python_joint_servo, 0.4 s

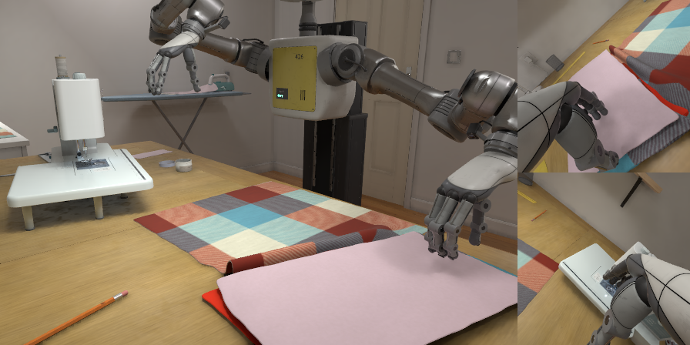R joints 100 31 -66 87 -113 91 -105, 619 78 270, 0 0 -100, 100 0 0, 104, tips 9 -10 133, 25 112 135, 7 113 135, -11 113 131. L joints 12 68 17 66 81 -76 -39, 520 776 55, 1 0 -100, -97 24 -1, 64, tips 12 -11 134, 25 -91 136, 6 -91 135, -11 -92 131. Torso joints 605. Camera 1134 1018 324, -62 -74 -26, -77 64 0
right.servo_j([1.741, 0.540, -1.144, 1.517, -1.980, 1.593, -1.834])
right.gripper.move(0.104)
right.move_thumb(0.009, -0.010, 0.133)
right.move_index(0.025, 0.112, 0.135)
right.move_middle(0.007, 0.113, 0.135)
right.move_ring(-0.011, 0.113, 0.131)
left.servo_j([0.214, 1.189, 0.300, 1.155, 1.420, -1.334, -0.686])
left.gripper.move(0.064)
left.move_thumb(0.012, -0.011, 0.134)
left.move_index(0.025, -0.091, 0.136)
left.move_middle(0.006, -0.091, 0.135)
left.move_ring(-0.011, -0.092, 0.131)
torso.move(0.605)

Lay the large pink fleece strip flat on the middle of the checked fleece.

left.servo_j([0.219, 1.183, 0.295, 1.142, 1.417, -1.329, -0.697])
left.move_thumb(0.012, -0.010, 0.134)
left.move_middle(0.006, -0.092, 0.135)
